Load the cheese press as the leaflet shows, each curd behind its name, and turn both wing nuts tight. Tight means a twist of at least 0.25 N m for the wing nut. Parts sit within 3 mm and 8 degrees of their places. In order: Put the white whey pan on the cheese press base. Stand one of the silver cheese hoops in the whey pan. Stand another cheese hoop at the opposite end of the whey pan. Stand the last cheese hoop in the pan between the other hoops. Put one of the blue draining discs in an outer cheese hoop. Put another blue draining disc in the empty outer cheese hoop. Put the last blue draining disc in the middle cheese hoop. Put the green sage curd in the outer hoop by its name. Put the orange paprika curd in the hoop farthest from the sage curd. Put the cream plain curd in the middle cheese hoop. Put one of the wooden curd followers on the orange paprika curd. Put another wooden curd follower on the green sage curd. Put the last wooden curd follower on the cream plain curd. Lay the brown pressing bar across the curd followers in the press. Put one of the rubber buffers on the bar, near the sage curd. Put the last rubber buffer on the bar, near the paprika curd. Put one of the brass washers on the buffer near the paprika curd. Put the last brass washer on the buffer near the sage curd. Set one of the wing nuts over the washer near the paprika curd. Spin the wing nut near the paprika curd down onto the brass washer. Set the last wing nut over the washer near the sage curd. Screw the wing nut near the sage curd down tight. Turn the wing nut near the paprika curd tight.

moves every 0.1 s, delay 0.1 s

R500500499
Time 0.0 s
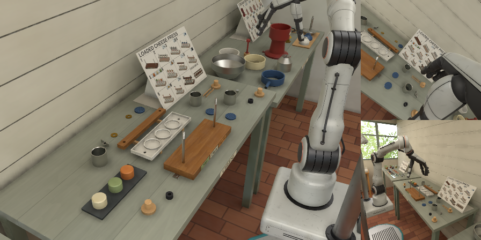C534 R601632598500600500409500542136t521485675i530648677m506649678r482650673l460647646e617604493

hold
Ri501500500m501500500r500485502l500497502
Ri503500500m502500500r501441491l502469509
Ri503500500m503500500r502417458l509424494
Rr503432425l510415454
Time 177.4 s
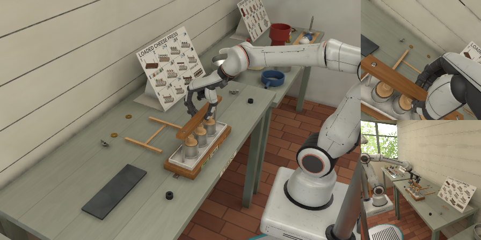C534 R520690540500600500413500550028t521543676i533592677m509592677r486561579l469559572e634606469

R501505501
R501505500
R500505500
R500505500
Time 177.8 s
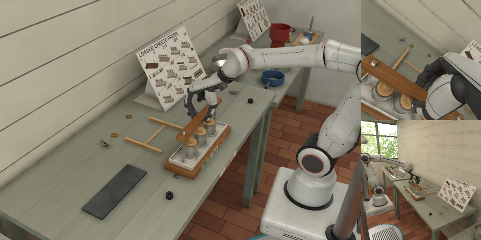C534 R520692540500600500413500550028t521543676i533592677m509592677r486561579l469559572e633606469

R500505500
R501504500
R501505500
R500505500
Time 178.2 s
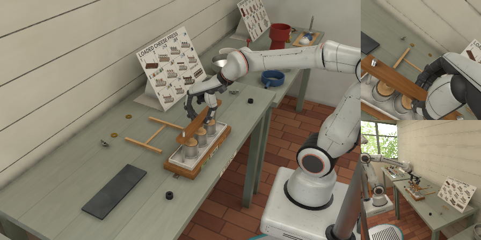C534 R520694540500600500413500550028t521543676i533592677m509592677r486561579l469559572e633606469

R500505500
R500504500
R501504501
R501505501
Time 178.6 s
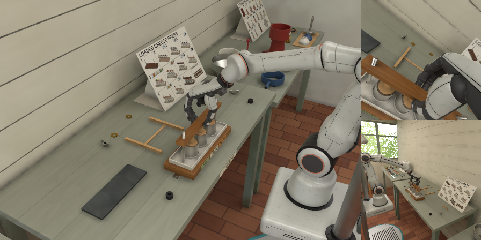C534 R520697540500600500413500550028t521543676i533592677m509592677r486561579l469559572e632605470

R501505500
R500505500
R500503500
R501499500
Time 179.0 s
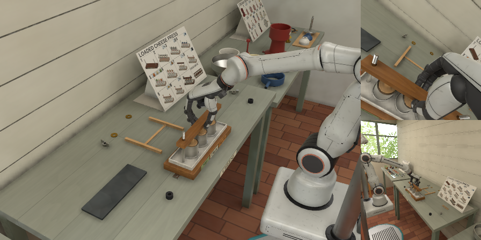C534 R520699540500600500413500550028t521543676i533592677m509592677r486561579l469559572e632605470

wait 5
R500500500t501520494i499491498m500490497
Rt500508498i500496499m500496499
Rt500499500i500501500m500501500
Rt500499500i500501500
Rt500499500i500502500m500502500
Rt500498500i500502500m500502500
Rt500494500i500505500m500505500r500499501l500499501
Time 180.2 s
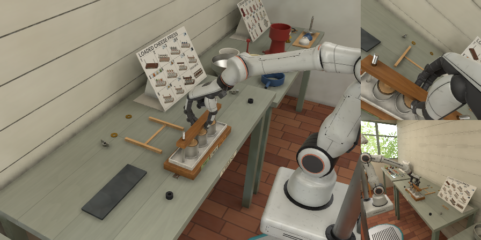C534 R520699540500600500413500550033t521540676i534594677m509595678r486561579l469559572e632605470

Rt500493500r500498506l501498505
Rt501496500r500498505l500498504
Rr500498509l501498508
R500498500r500500506
